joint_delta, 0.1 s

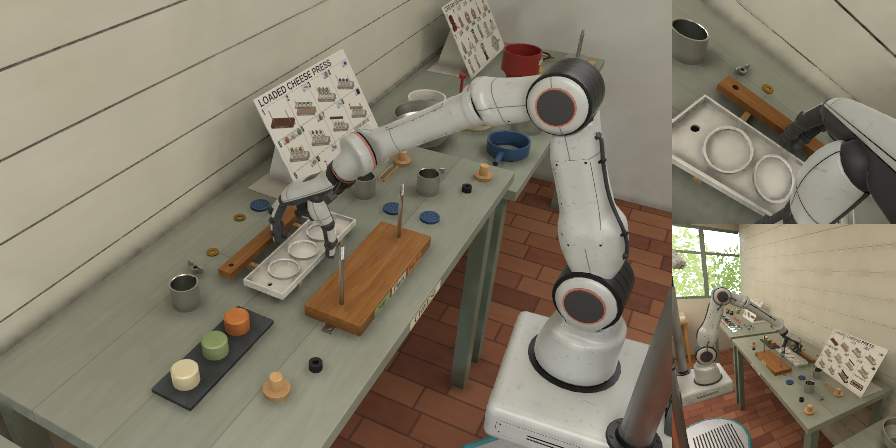R joints 8 12 112 1 22 -14, 667 -58 886, 0 0 -100, 100 -9 0, 110, tips 21 1 177, 34 132 178, 9 132 178, -14 57 94, -31 56 85. Torso joints 419. Camera 95 1032 1772, 34 -75 -56, -91 -41 0

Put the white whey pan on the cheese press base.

R500508507511480499501t500500500i500501500m500500500r500501500l501501500
